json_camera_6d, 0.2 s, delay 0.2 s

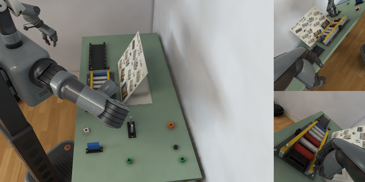R -167 42 1422, -1 69 72, -12 -72 69, 17, tips 17 30 123, 25 64 125, 6 65 125, -14 43 56. L -585 -326 1654, 0 69 73, -98 -15 14, 14, tips 17 -25 124, 25 -67 125, 6 -44 75, -13 -41 66. Base. Camera 1932, 1 -69 -72
{"right": {"position": [-0.167, 0.042, 1.422], "rotation": [-0.993, 0.079, -0.085, -0.115, -0.717, 0.687], "gripper": 0.017, "thumb": [0.017, 0.030, 0.123], "index": [0.025, 0.064, 0.125], "middle": [0.006, 0.065, 0.125], "ring": [-0.014, 0.043, 0.056]}, "left": {"position": [-0.585, -0.326, 1.654], "rotation": [-0.203, 0.710, -0.674, -0.979, -0.147, 0.141], "gripper": 0.014, "thumb": [0.017, -0.025, 0.124], "index": [0.025, -0.067, 0.125], "middle": [0.006, -0.044, 0.075], "ring": [-0.013, -0.041, 0.066]}, "base": [0.000, 0.000, 0.000]}

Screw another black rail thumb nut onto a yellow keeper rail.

{"right": {"position": [-0.168, 0.047, 1.428], "rotation": [-0.993, 0.078, -0.085, -0.115, -0.717, 0.687], "gripper": 0.002, "thumb": [0.018, 0.044, 0.119], "index": [0.025, 0.058, 0.123], "middle": [0.006, 0.057, 0.122], "ring": [-0.013, 0.042, 0.056]}, "left": {"position": [-0.585, -0.326, 1.654], "rotation": [-0.203, 0.710, -0.674, -0.979, -0.147, 0.141], "gripper": 0.014, "thumb": [0.017, -0.025, 0.124], "index": [0.025, -0.068, 0.125], "middle": [0.006, -0.044, 0.075], "ring": [-0.013, -0.041, 0.066]}, "base": [0.000, 0.000, 0.000]}
